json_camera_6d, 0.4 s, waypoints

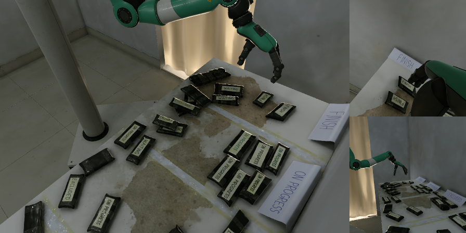R 295 -172 861, 8 68 73, 72 47 -52, 119, tips 21 -11 152, 30 128 154, 6 129 155. Camera 654, -6 -68 -73
{"arm": {"position": [0.295, -0.172, 0.861], "rotation": [0.694, -0.561, 0.452, 0.716, 0.470, -0.516], "gripper": 0.119, "thumb": [0.021, -0.011, 0.152], "index": [0.030, 0.128, 0.154], "middle": [0.006, 0.129, 0.155]}}

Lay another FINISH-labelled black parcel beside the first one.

{"arm": {"position": [0.235, -0.206, 0.855], "rotation": [0.694, -0.557, 0.455, 0.717, 0.478, -0.508], "gripper": 0.119, "thumb": [0.021, -0.014, 0.152], "index": [0.030, 0.130, 0.153], "middle": [0.006, 0.130, 0.155]}}
